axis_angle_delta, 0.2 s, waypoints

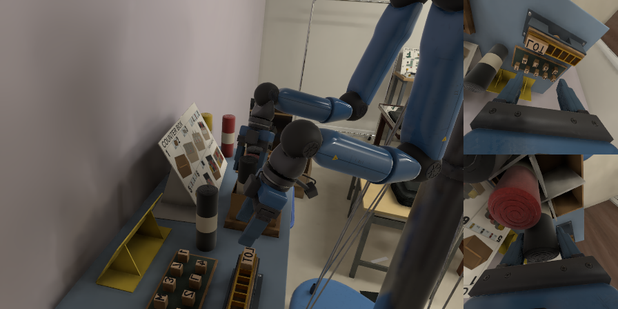R 446 126 192, 8 41 -91, -98 19 0, 60. L 386 399 205, 37 12 -92, -31 95 0, 68. Camera 291 915 626, 23 -87 -44, -96 -28 6

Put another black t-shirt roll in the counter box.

right position: -0.1 -0.1 -1.6; rotation: 0.97 -0.20 -0.14 0.5; gripper: 4.6
left position: 0.0 -0.1 0.0
